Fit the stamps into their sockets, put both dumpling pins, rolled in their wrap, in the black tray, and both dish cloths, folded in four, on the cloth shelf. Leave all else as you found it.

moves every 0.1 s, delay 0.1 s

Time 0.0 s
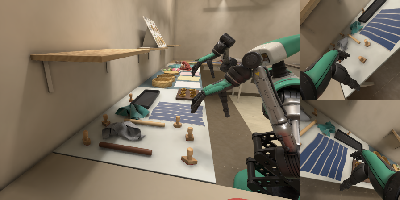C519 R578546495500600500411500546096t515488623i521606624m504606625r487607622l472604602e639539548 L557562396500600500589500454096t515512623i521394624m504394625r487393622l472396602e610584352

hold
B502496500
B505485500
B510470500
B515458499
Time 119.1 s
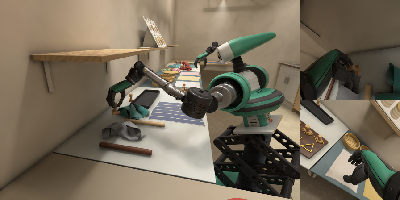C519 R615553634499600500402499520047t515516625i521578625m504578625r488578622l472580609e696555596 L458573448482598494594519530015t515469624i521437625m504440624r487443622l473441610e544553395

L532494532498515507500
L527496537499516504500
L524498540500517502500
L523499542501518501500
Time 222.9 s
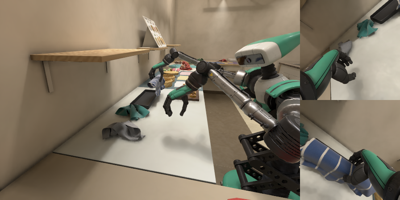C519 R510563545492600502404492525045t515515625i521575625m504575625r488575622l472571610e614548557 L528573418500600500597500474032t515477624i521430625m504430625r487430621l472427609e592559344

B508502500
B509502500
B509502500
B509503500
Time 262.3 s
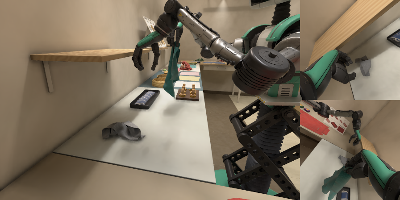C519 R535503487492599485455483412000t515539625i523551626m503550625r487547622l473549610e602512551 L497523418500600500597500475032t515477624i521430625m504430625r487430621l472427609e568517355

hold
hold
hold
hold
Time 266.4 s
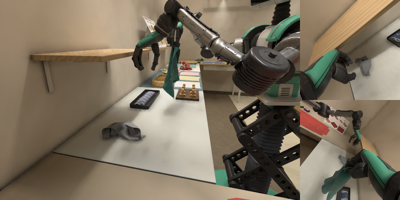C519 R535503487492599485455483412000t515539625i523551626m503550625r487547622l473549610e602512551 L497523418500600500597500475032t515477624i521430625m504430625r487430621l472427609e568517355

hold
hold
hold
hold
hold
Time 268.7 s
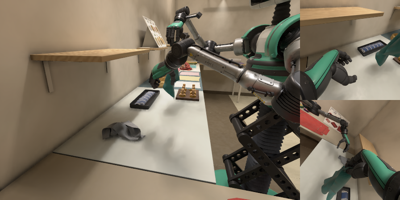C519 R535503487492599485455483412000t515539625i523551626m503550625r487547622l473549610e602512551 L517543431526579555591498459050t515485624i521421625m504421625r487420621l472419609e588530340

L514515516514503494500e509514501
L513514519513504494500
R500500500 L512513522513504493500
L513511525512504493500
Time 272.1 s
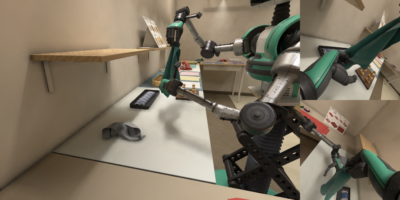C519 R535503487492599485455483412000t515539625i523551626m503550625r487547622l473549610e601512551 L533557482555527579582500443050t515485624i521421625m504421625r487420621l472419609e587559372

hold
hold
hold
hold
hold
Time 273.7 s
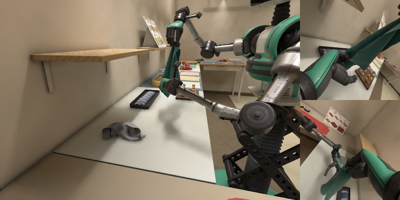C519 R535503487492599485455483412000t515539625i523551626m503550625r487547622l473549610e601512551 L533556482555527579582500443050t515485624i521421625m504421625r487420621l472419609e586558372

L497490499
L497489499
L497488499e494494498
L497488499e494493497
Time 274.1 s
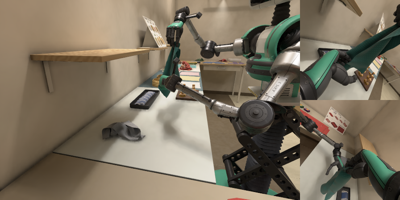C519 R535503487492599485455483412000t515539625i523551626m503550625r487547622l473549610e601512551 L531551482555527579582500443050t515485624i521421625m504421625r487420621l472419609e585557372

L498489499
L499491499
L499492500
L499494500
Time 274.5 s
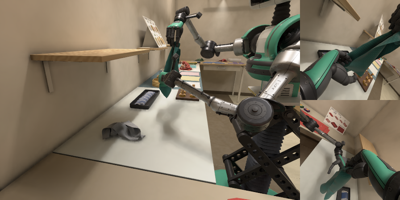C519 R535503487492599485455483412000t515539625i523551626m503550625r487547622l473549610e602512551 L530547482555527579582500443050t515485624i521421625m504421625r487420621l472419609e583555371

L499496500
hold
hold
hold
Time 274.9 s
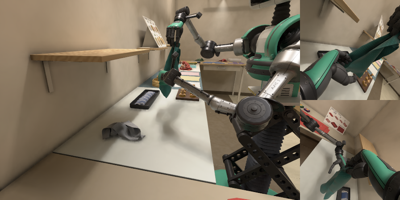C519 R535503487492599485455483412000t515539625i523551626m503550625r487547622l473549610e602512551 L530546482555527579582500443050t515485624i521421625m504421625r487420621l472419609e582554372

hold
Lt500495500i500504500m500504500r500504500l500504500
Lt500494500i500505500m500505500r500505500l500505500
Lt500494500i500505500m500505500r500505500
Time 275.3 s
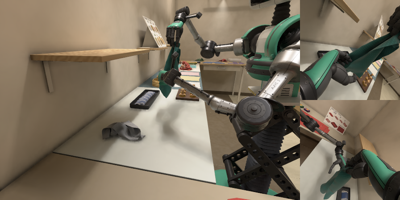C519 R535503487492599485455483412000t515539625i523551626m503550625r487547622l473549610e602512551 L530546482555527579582500443046t515483624i521423625m504423625r487422621l472421609e582554372

Lt500496500i500505500m500505500r500505500l500505500
Lt500497500i500505500m500505500r500505500l500505500
Lt500497500i500505500m500505500r500505500l500505500
Lt500497500i500505500m500505500r500505500l500505500
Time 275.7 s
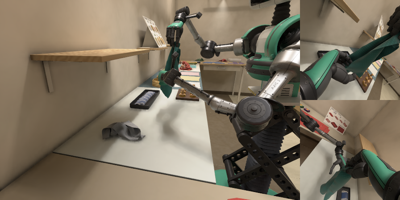C519 R535503487492599485455483412000t515539625i523551626m503550625r487547622l473549610e602512551 L530546482555527579582500443034t515478624i521429625m504429625r487428621l472427609e582554372

Lt500496500i500505500m500505500r500505500l500505500
Lt500496500i500505500m500505500r500505500l500505500
Lt500496500i500505500m500505500r500505500l500505500
Lt500496500i500505500m500505500r500505500l500505500
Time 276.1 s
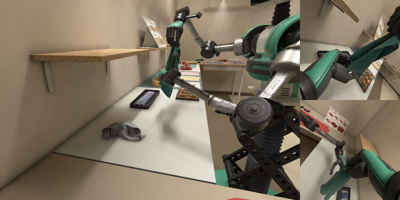C519 R535503487492599485455483412000t515539625i523551626m503550625r487547622l473549610e602512551 L530546482555527579582500443024t515474624i521435625m504435625r487434621l472433609e582554372

Lt500496500i500505500m500505500r500505500l500506500
Lt500496500i500506500m500505500r500505500l501506500
Lt499496500i500506500m500505500r500505500l501506500
Lt499495500i500506500m500505500r500505500l500506500
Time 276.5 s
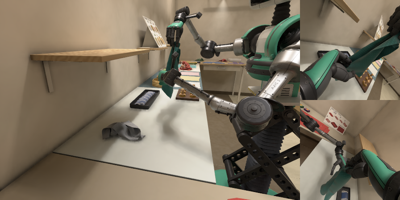C519 R535503487492599485455483412000t515539625i523551626m503550625r487547622l473549610e602512551 L530546482555527579582500443013t516469624i521442626m504441625r487440622l472440609e582554372

Lt500495500i500506500m500505500r500505500l500505500
Lt500495500i500506500m500505500r500505500l500505500
Lt500495500i500506499m500505500r500505500l500506500
Lt500495500i500506498m500505500r500505500l500506500
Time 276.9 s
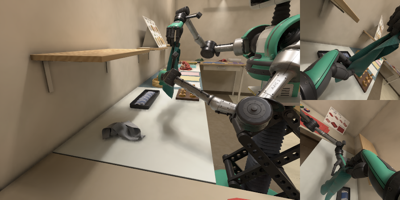C519 R535503487492599485455483412000t515539625i523551626m503550625r487547622l473549610e602512551 L530546482555527579582500443001t515464624i521448626m504447626r487446622l472446609e582554372

Lt500494500m500506500r500505500
Lt500493500r500504500
Lt500494498i499503499m500502499
Lt501484495i499509497m501504497
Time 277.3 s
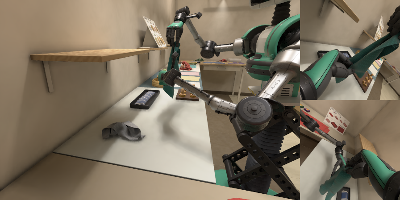C519 R535503487492599485455483412000t515539625i523551626m503550625r487547622l473549610e602512551 L530546482555527579582500443000t515463626i522449626m504451627r487452622l472451609e582554372

Lt502476490i498514494m501507495
Lt503472489i498515494m501508496
hold
hold
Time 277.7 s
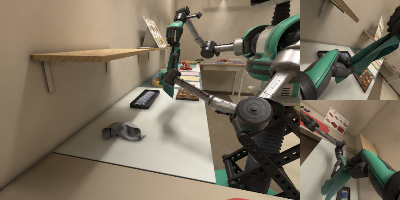C519 R535503487492599485455483412000t515539625i523551626m503550625r487547622l473549610e602512551 L530546482555527579582500443000t514461625i519450626m504451626r487453622l472452609e582554372

R500500500 L500499499t504474489i501515494
R500501501500501499500 L499499497499500500500
R499503502499504498500 L499498495497499502500
R499504504498506497500 L499496492494499504500
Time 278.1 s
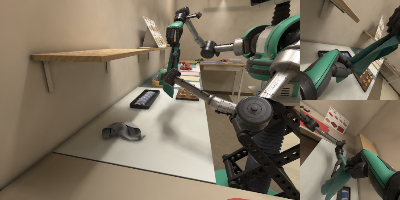C519 R535503487493599485454483413000t515539625i523551626m503550625r487547622l473549610e602512551 L530546481555528579582500443000t514461625i519450625m504451626r487453622l472452609e582554371

R500505505497508495500 L498495488492499505500
R499506506497510494500 L497494485491499506500
R498507506496512493500 L497495484490499507500
R497508506496512493500 L497494484489499508500
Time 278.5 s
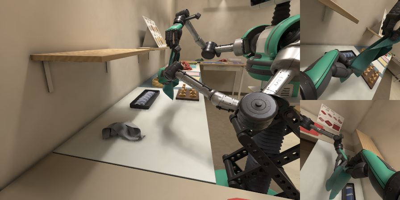C519 R535506490498598481442484421000t515539625i523551626m503550625r487547622l473549610e604514553 L528544475551542575583500444000t514461625i519450625m504451626r487453622l472452609e580550366

R497508506496512493500 L497494484489499507500
R497508505496512493500e507502506 L495494485489499507500
R497510505495512493500 L494493486489498507500
R496510504494511493500 L494492487490498506500
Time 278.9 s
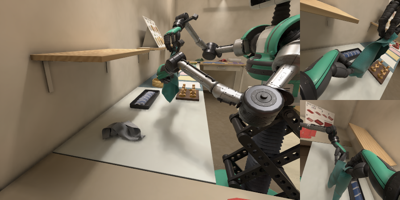C519 R533510492505596474426486434000t515539625i523551626m503550625r487547622l473549610e606515555 L526542468543559568584500446000t514461625i519450625m504451626r487453622l472452609e578543361

R495510503494511494500 L494491488491498506500
R495510504494511494500 L492490487490498506500
R495511503494512494500 L492490488490498506500
R494510503494512494500 L492491489490498506500
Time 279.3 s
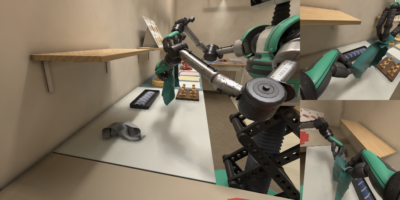C519 R531514493509593464415489449000t515539625i523551626m503549625r487547622l473549610e609518557 L523539462535572559586500449000t515461625i519450625m504452626r487453622l472452609e575537358

R494511503493511494500 L492492490490498506500
R494511503493511494500 L492491491490498506500
R494511502493512495500 L493491492490498505500
R495511502493512496500 L493490493490498505500
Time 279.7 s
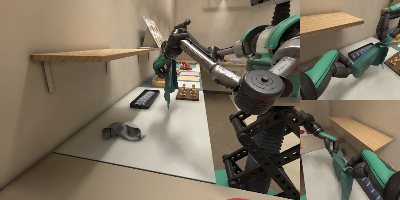C519 R529519493511588453407493465000t515540625i523551626m503549625r487547622l473549610e611521558 L519536457527583548588500452000t515461625i519450625m504452626r487453622l472452609e572532358

R496512501493512496500 L494490495490498505500
R495512501493512496500 L494490496490498505500
R495512501493512496500 L494491496490498506500
R495512500493512497500 L494493496490498506500
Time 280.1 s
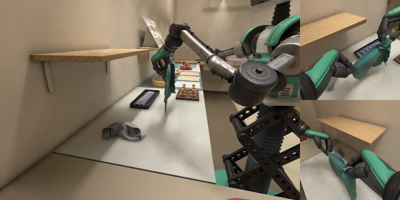C519 R526524494506581442401496484000t515540625i523551626m503549625r487547622l473549610e615525559 L516532455519591536589499455000t515461625i519450625m504452626r487453622l472452609e568527360

R495511500494510497500 L495494496491498505500
R497509500495508498500 L495495497493498503500
R498507500496506498500 L496496498495499502500
R498504501497505499500 L498497498497499502500
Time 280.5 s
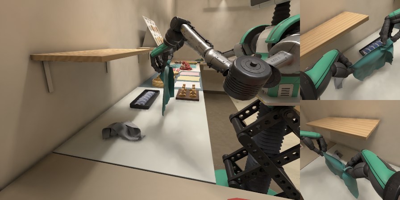C519 R524528493501576435400499498000t515540625i523551626m503549625r487547622l473549610e618529559 L513530453512596525591500458000t515461625i519450625m504452626r487453622l472452609e565523363

R499502501
hold
R500500500 L499499500499500500500
hold
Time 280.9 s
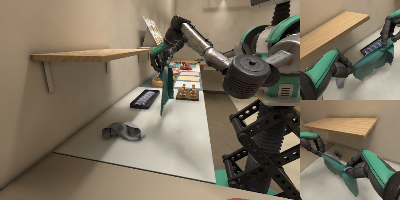C519 R524529493499574433400500501000t515540625i523551626m503549625r487547622l473549610e618529560 L513529452511597523591500458000t515461625i520450625m504452626r487453622l472452609e565523363

hold
hold
hold
hold
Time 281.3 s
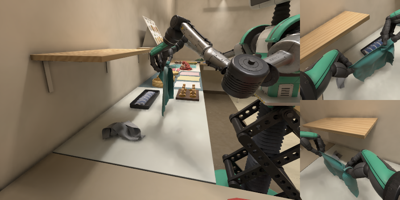C519 R523529493499574433400500501000t515540625i523551626m503549625r487547622l473549610e618530559 L512529452511597522591500458000t515461625i520450625m504452626r487453622l472452609e564522364

hold
hold
hold
hold
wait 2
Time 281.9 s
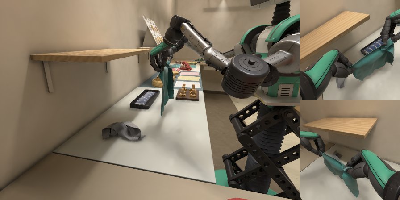C519 R524529493499574433400500501000t515540625i523551626m503549625r487547622l473549610e618530559 L512529452511597522591500458000t515461625i520450625m504452626r487453622l472452609e564522364

hold
hold
hold
R501499500500499500500 L501500500
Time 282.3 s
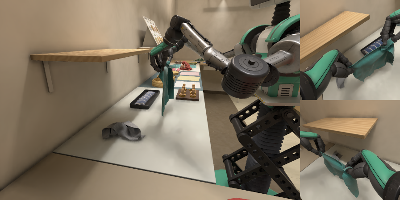C519 R524529493499574433400500501000t515540625i523551626m503549625r487547622l473549610e618530559 L512529452511597522591500458000t515461625i520450625m504452626r487453622l472452609e564522364

R501500499501498500500 L502500500
R502500499502495501500 L504500500
R504501498502493501500 L505500499
R505501498502491501500 L506500498
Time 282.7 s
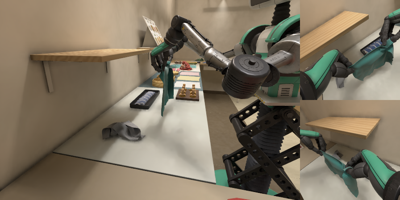C519 R524530493502576435400499496000t515540625i523551626m503549625r487547622l473549610e618529559 L514530453511597522591500458000t515461625i520450625m504452626r487453622l472452609e564523363

R506501497503489502500 L507501498499500501500
R506500497504487502500e496496499 L508501498
R506501497504487502500 L508501498499499500500
R506501497503487502500 L507501497499499500500
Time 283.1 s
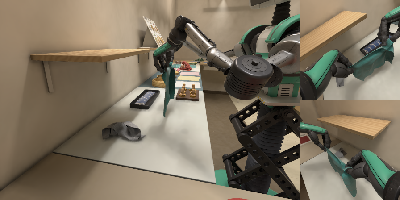C519 R527530492511579439402497479000t515540625i523551626m503550625r487547622l473549610e616529559 L517530452510597522591500459000t515461625i520450625m504452626r487453622l472452609e565523362

R506502497503487502500 L507502497
R506501497504487503500 L508501498499500500500
R506502497504487502500 L509500498
R507502497504486502500 L508500498499500501500
